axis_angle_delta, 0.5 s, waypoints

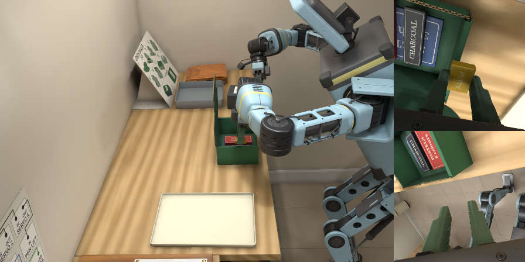R 440 -134 155, -10 61 -79, -3 -79 -61, 24. L 482 182 119, 17 4 -99, -21 98 0, 28. Base. Camera 266 1580 970, 23 -84 -50, -97 -22 -7

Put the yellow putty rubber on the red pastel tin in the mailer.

right position: 0.0 0.0 0.0; rotation: 0.79 -0.59 -0.14 0.1
left position: 2.9 -14.1 -1.7; rotation: -0.07 -0.14 -0.99 1.8; gripper: 0.0
base: 0.0 0.0 0.0
